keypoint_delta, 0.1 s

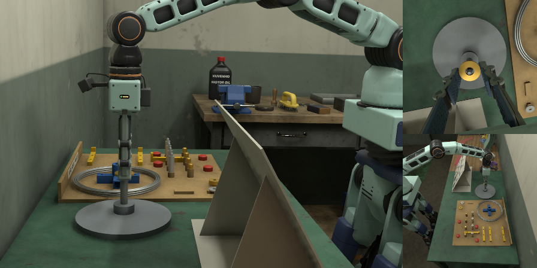R -149 278 957, 0 100 0, -13 0 99, 39. Base. Camera 1249, 1 21 98, 100 -4 0

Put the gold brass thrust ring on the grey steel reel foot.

R500504500499500507501500492 B500500500
